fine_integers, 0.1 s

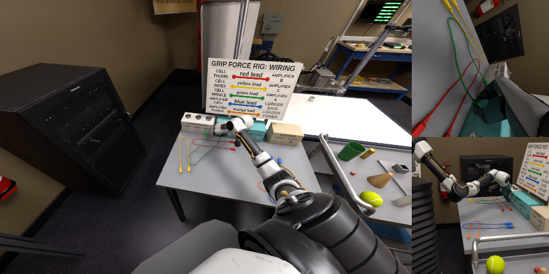R 548 -430 49, 39 -30 -87, 62 79 0, 0, tips 16 37 124, 18 58 126, 7 45 63, -10 43 56, -22 42 51. Base. Camera 67 -46 650, 61 -35 -71, -50 -87 0
54824,-42997,4902,8677,25007,-2244,0,1637,3705,12383,1825,5801,12554,669,4527,6286,-1043,4279,5609,-2200,4195,5084,0,0,0

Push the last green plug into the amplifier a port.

54884,-43026,4896,8673,24993,-2250,0,1708,5786,11578,2003,3623,11633,666,4534,6286,-1065,4307,5602,-2154,4171,5131,-3,-6,-1
